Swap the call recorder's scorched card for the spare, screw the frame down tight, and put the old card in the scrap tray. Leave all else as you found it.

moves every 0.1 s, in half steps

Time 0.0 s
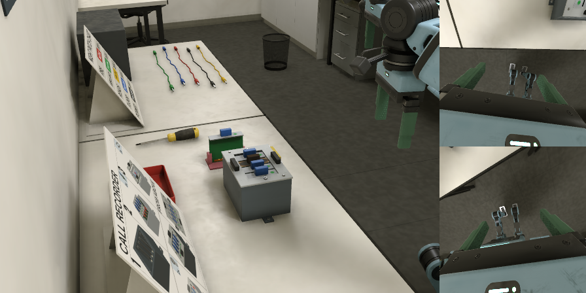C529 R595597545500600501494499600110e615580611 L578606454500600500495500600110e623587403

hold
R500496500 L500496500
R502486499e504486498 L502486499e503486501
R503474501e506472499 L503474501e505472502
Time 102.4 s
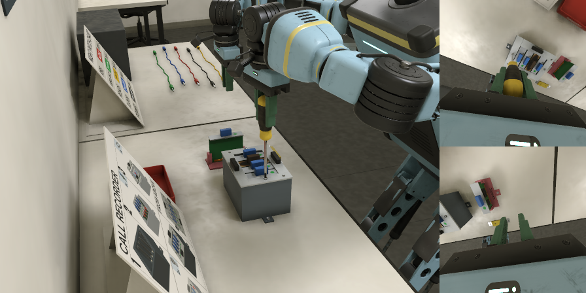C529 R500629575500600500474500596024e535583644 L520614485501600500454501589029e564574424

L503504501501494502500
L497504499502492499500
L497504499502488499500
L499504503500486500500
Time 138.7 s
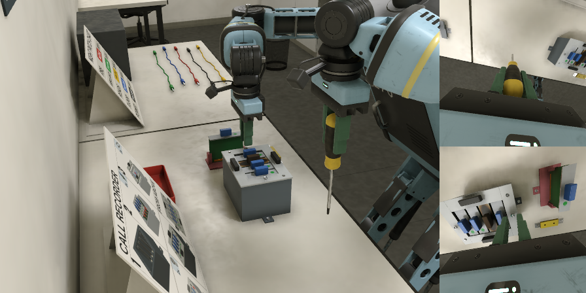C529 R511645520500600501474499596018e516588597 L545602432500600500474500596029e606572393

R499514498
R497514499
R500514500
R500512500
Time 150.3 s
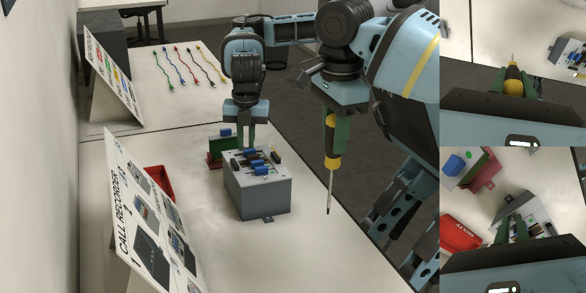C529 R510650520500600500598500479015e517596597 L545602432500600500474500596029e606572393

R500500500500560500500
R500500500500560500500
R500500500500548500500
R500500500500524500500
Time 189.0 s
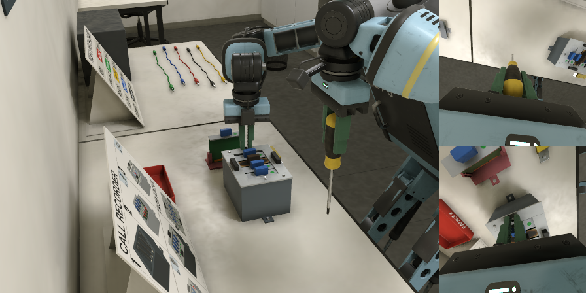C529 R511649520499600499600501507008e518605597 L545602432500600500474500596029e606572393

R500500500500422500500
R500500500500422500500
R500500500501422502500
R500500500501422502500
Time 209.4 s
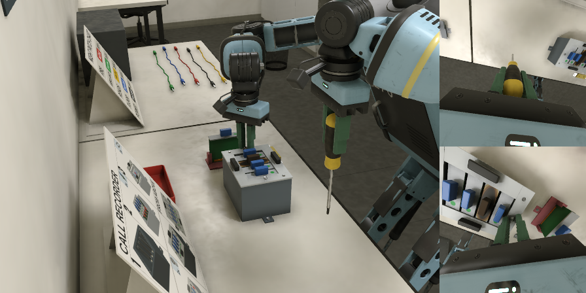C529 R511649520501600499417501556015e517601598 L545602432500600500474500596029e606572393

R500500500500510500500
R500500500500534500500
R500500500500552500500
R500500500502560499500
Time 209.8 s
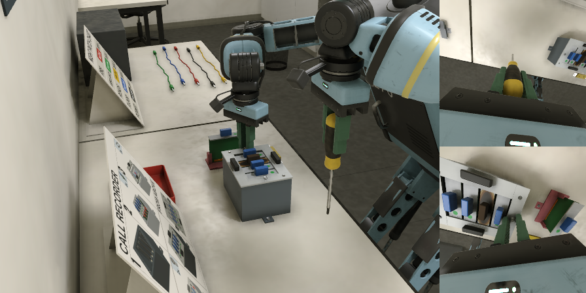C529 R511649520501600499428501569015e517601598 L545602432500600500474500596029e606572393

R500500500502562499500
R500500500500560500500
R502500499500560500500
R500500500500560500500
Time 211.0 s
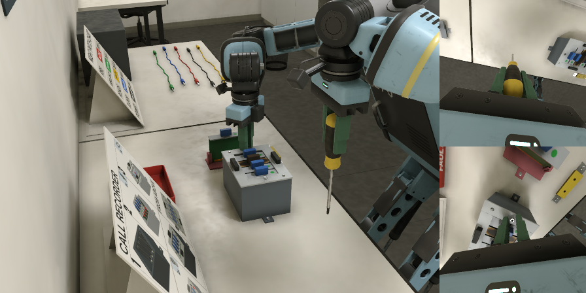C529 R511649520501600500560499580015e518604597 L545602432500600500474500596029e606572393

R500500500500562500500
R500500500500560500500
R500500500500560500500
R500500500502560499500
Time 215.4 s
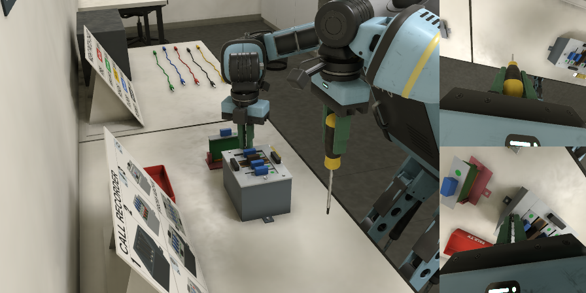C529 R511649521502600499592498462008e518609596 L545602432500600500474500596029e606572393

R500500500498470501500
R500500500500470500500
R500500500500470500500
R500500500500470500500
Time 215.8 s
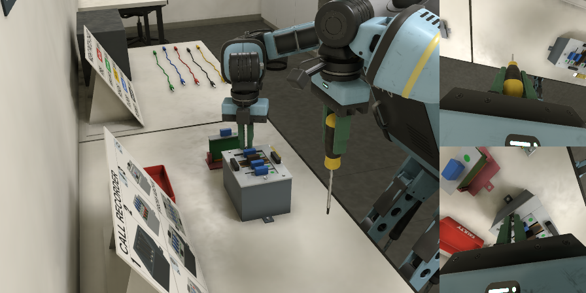C529 R511649521502600499599498484008e518608597 L545602432500600500474500596029e606572393

R500500500500470500500
R500500500500470500500
R500500500500470500500
R500500500500470500500
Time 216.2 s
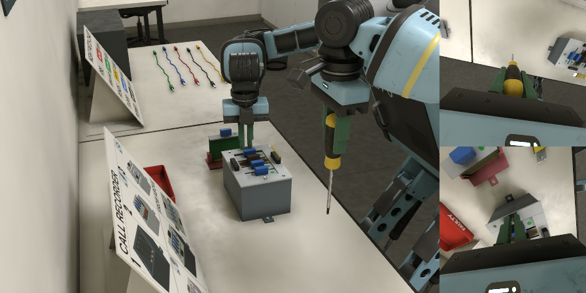C529 R510649521502600500600498508008e518607597 L545602432500600500474500596029e606572393

R500500500500470500500
R500500500498470501500
R500500500498470501500
R500500500500470500500
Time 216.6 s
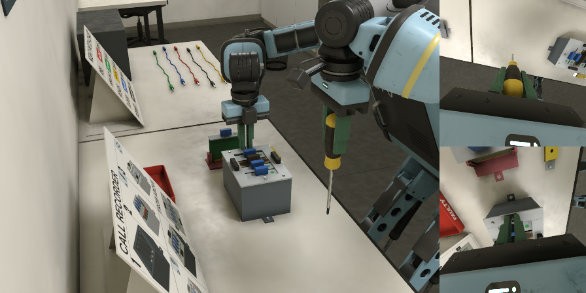C529 R510649521502600499595499530008e518606597 L545602432500600500474500596029e606572393

R500500500500470500500
R500500500500476500500
R502500499500488500500
R502500499500496500500
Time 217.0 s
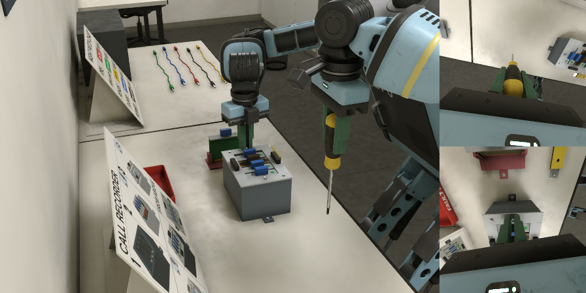C529 R510649520502600500590499543008e518606597 L545602432500600500474500596029e606572393

hold
hold
R500500500500488500500
R500500500500460500500
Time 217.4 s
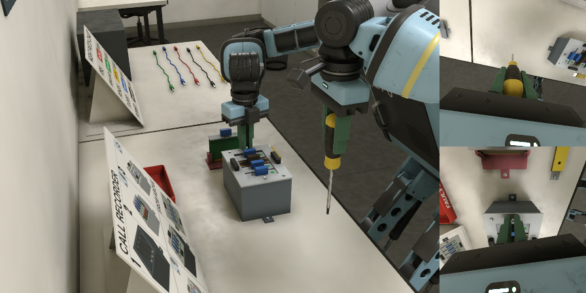C529 R510649520501600500586499551008e518606597 L545602432500600500474500596029e606572393

R500500500498438501500
R500500500498428501500
R500500500500426500500
R502500499500428500500
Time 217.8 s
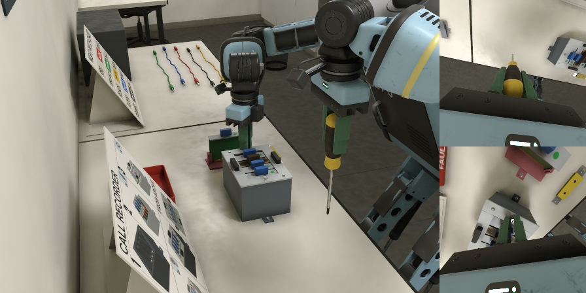C529 R510649520501600500548499588008e518604597 L545602432500600500474500596029e606572393

R502500499500428500500
R502500499500426500500
R499500498498426501500
R500500500497428499500
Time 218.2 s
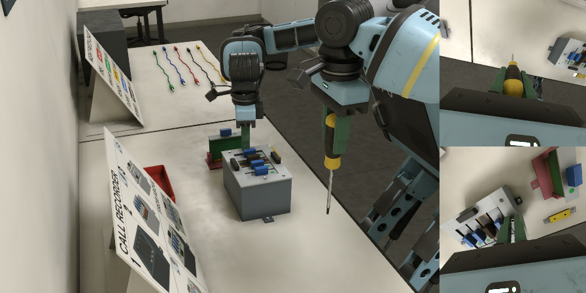C529 R511649520501600500493500600008e517603597 L545602432500600500474500596029e606572393

R500500500500428500500
R500500500500428500500
R502500499498428501500
R500500500498428501500
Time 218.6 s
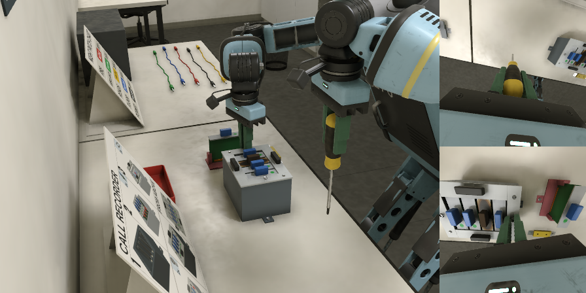C529 R511649520501600499442501581008e517602597 L545602432500600500474500596029e606572393

R500500500500426500500
R499500498500438500500
R501500497500468500500
R500500500500492500500
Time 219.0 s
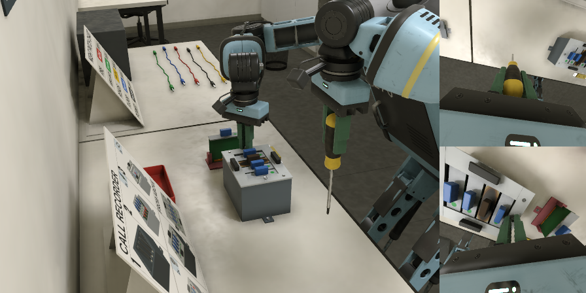C529 R511649520501600500417501556008e517601597 L545602432500600500474500596029e606572393

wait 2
R500500500500500500500
R500498500
hold
R500498500
R500498500
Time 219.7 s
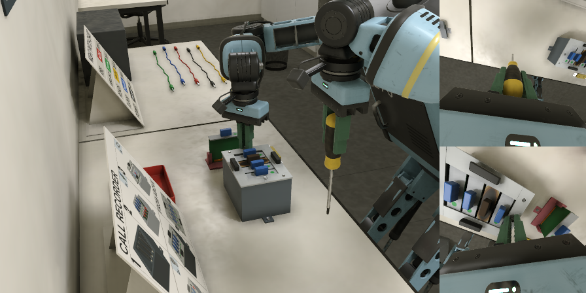C529 R511649520501600500417501556008e517601597 L545602432500600500474500596029e606572393

hold
R500498500
R500498500
R500498500
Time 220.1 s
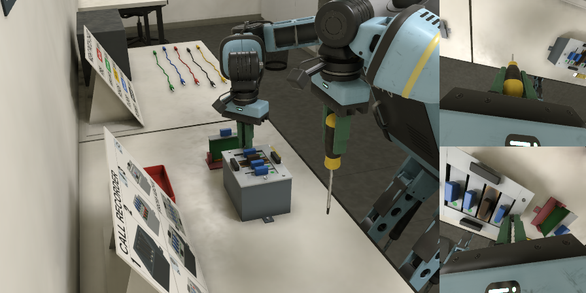C529 R511648520501600500417501556008e517601597 L545602432500600500474500596029e606572393

R500498500
R500496500
hold
hold
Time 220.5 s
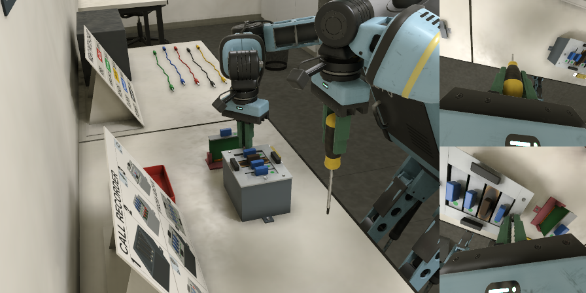C529 R511648520501600500417501556008e517600597 L545602432500600500474500596029e606572393

hold
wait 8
R502486499e504482500 Le504488500
R503472503
R506468515500506500500
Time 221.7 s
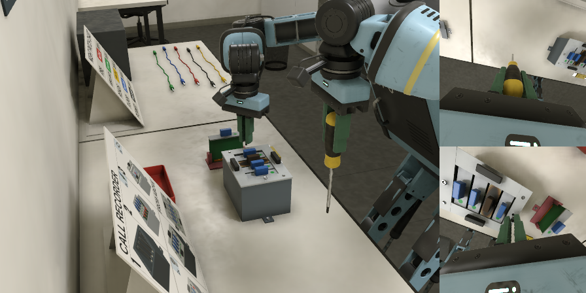C529 R511644520501600500417501556008e517597597 L546602432500600500474500596029e607570393

R514478533502514499500
R520482548500524500500
R528500562500530500500
R533512567500532500500
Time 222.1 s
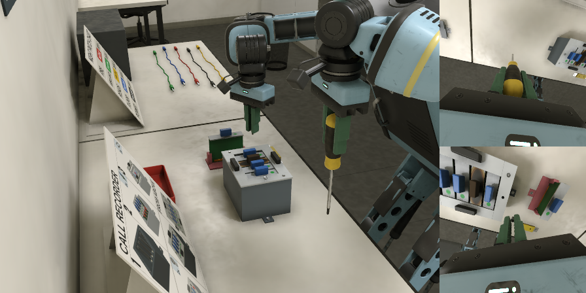C529 R516641530501600500427501569008e519597607 L545602432500600500474500596029e607571392

R531512567500532500500
R531512567502532499500
R531514567503530501500
R533514567501530502500
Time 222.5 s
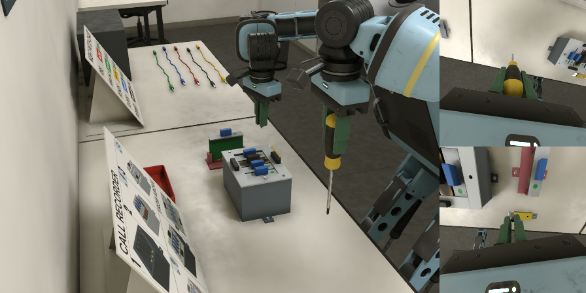C529 R523645547499600500448500586008e523599622 L545602432500600500474500596029e607571392

R533514567500532500500
R527528558502528499500
R520548548502524499500
R514564538499518498500
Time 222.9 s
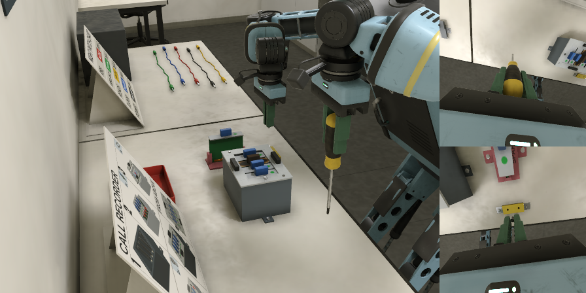C529 R529651558499600501466499594008e530602635 L545602432500600500474500596029e607571392

R510570528500512500500
R507566521500510500500
R505558513500506500500
R503546507e507512506
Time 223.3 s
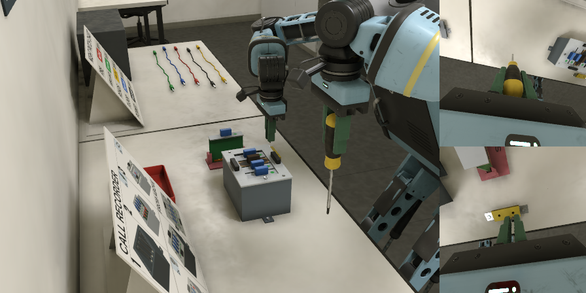C529 R530665562500600500473500596008e535608640 L545602432500600500474500596029e607571392

R501532502
R500518500
hold
R500500500500502500500
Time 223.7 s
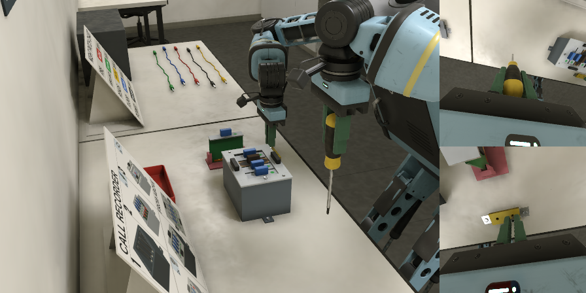C529 R531670563500600501473499596008e535609640 L545601432500600500474500596029e607571392

hold
R499500498500500500500
hold
R500500500
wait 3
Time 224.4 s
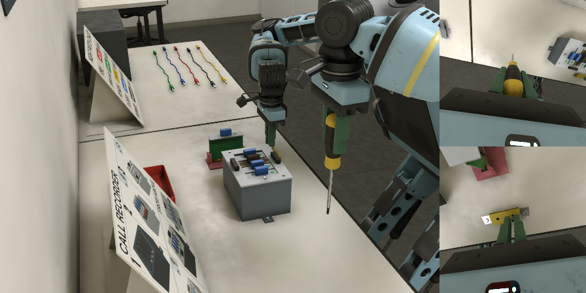C529 R530670563500600501473499596008e535609640 L545602432500600500474500596029e607571392

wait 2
R500502500
R500504500
hold
R500502500
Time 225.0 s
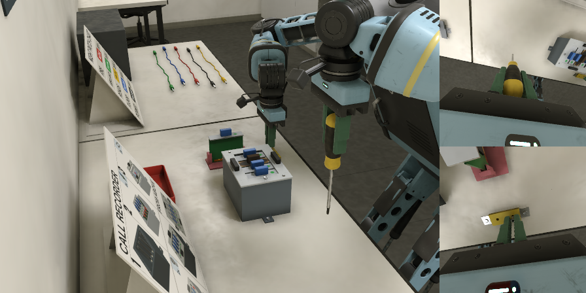C529 R530671563500600501473499596008e535609640 L545602432500600500474500596029e607571392

R500504500
hold
R502504499
R502504499
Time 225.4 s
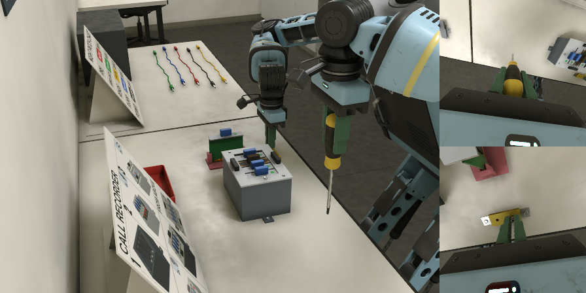C529 R531671562500600501473499596008e535610640 L545602432500600500474500596029e607571392

R500504500
R501506502
R501506502
R500504500
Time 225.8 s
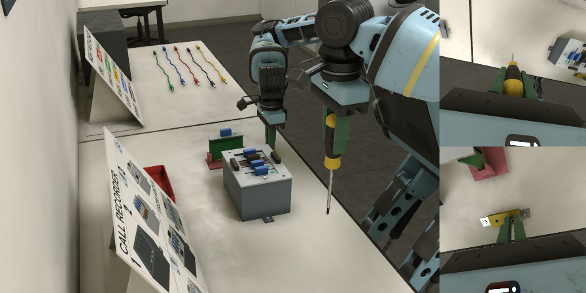C529 R530673563500600500473499596008e535610640 L545602432500600500474500596029e607571392

R500504500
hold
R501502502
R501502502
R500502500
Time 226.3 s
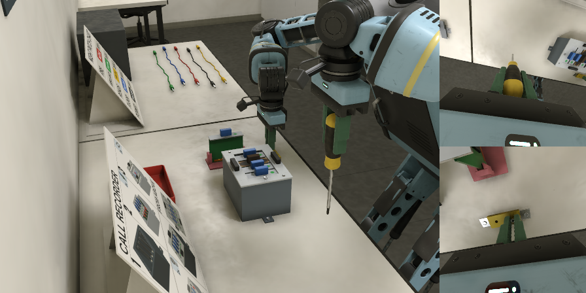C529 R530673563500600500473499596008e535610640 L545602432500600500474500596029e607571392

R502502499
R500500500
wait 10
R502500499500500500510
hold
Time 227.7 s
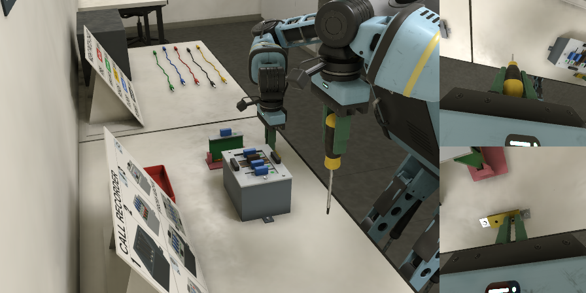C529 R530673563500600501473499596010e535610640 L545602432500600500474500596029e607571392

R500500500
hold
hold
R500486500
R500468500
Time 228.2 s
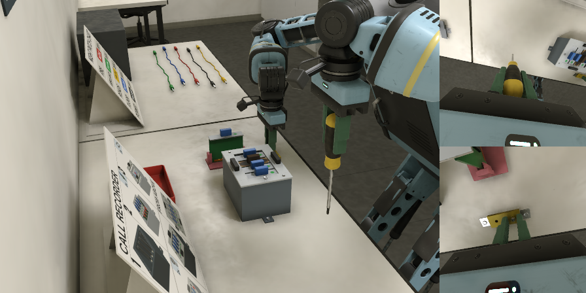C529 R531673563500600501473499596018e535610640 L545602432500600500474500596029e607571392

R501452502
R502438504
R503424501
R502416499
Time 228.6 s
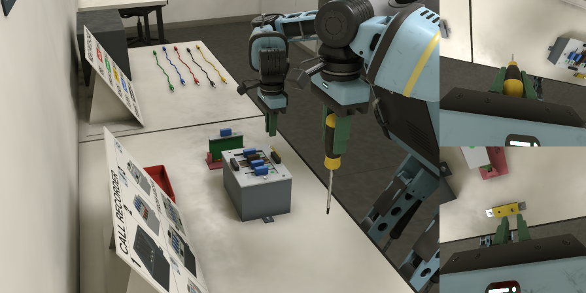C529 R531659563499600500473500596018e534604641 L545602432500600500474500596029e607571392

R499414498
R496418491
R495438463e470470460
R492460436
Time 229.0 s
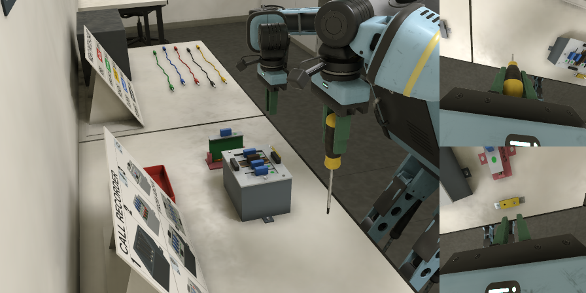C529 R530641560499600500473500596018e530597636 L546601432500600500474500596029e607571393

R490480420
R492494414
R492500414
R490502415
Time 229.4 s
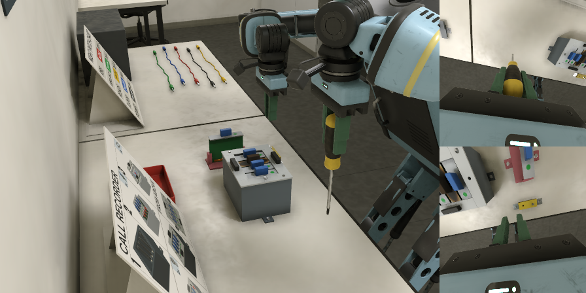C529 R528639541500600501473499596018e521597617 L545602432500600500474500596029e607570392

R488502416
R488500416
R488500416
R488500416
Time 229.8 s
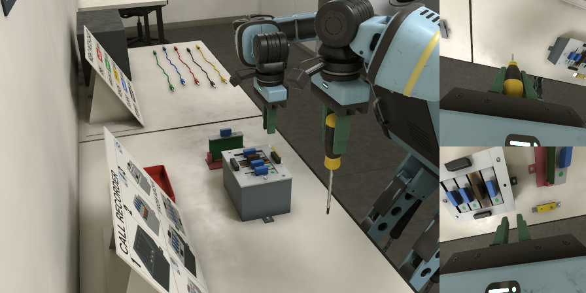C529 R526639522500600501473499596018e518597598 L545602432500600500474500596029e607570393

R489500418
R489498418
R488498416
R488498416
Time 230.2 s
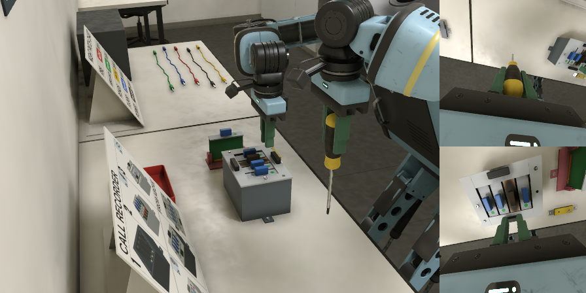C529 R523639504500600501473499596018e518596580 L545602432500600500474500596029e607570393

R490500415
R492504419
R493520438
R495536458
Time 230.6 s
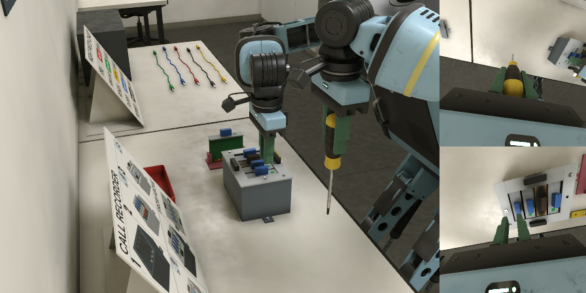C529 R521640488500600501473499596018e522595564 L545602432500600500474500596029e607570392

R496542480
R498534496
R501520502
hold
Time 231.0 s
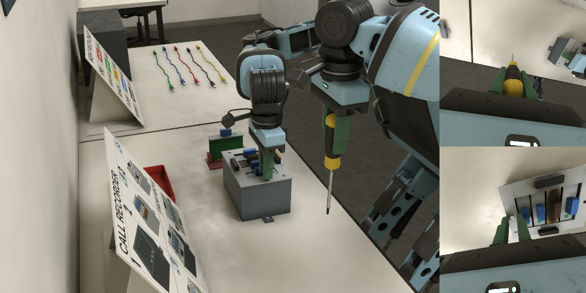C529 R521648485500600501473499596018e523598562 L545602432500600500474500596029e607570392

hold
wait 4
R499500498
R498502494
R498504494
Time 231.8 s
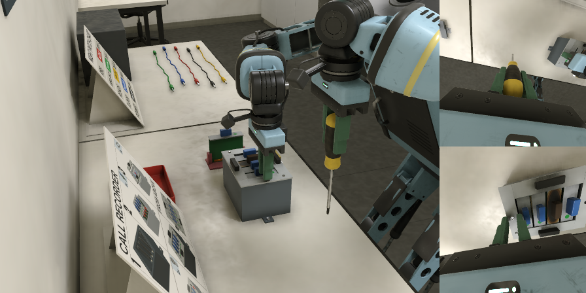C529 R520648484500600501474499596018e523598562 L545602432500600500474500596029e607570392

R498506496
R499506498
hold
hold
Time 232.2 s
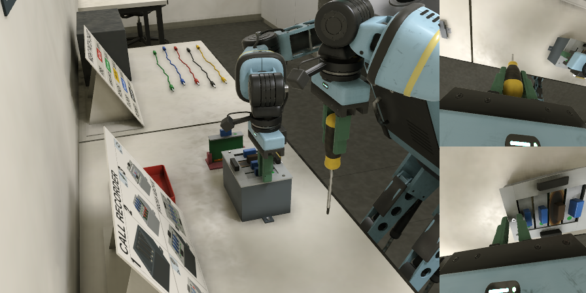C529 R520649484500600501473499596018e524599561 L545602432500600500474500596029e607570392

R500502500
hold
R498502501
R498502501
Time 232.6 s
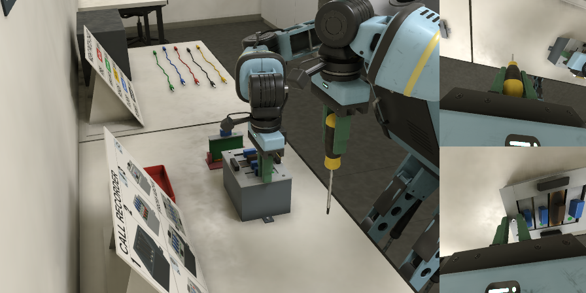C529 R520649484500600501473499596018e524599561 L545602432500600500474500596029e607570392

R500502500
R500502500
R500504500
hold
R500504500
hold
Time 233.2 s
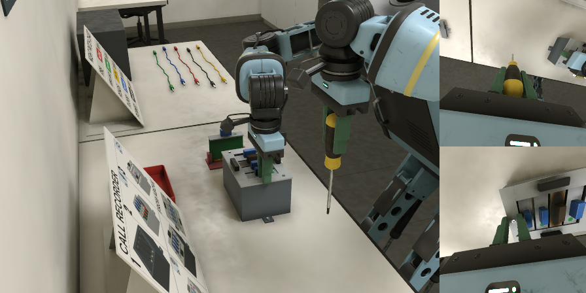C529 R520650484500600501473499596018e524599561 L545602432500600500474500596029e607570392

R500500500
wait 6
R499498498
hold
hold
